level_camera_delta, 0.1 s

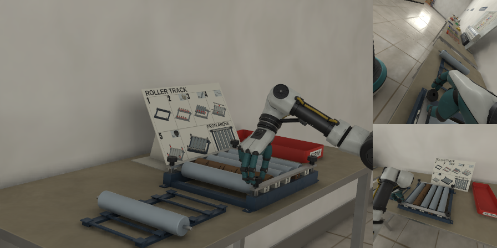R 218 441 1514, 0 100 0, -68 0 -74, 42, tips 12 18 124, 23 75 125, 8 76 126, -10 42 58, -22 41 53. Base. Camera 532, 1 19 98, 100 -5 0

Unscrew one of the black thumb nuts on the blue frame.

R500500499500543500507t502497500i500504500m499503500r500499506l501498505 B500500500
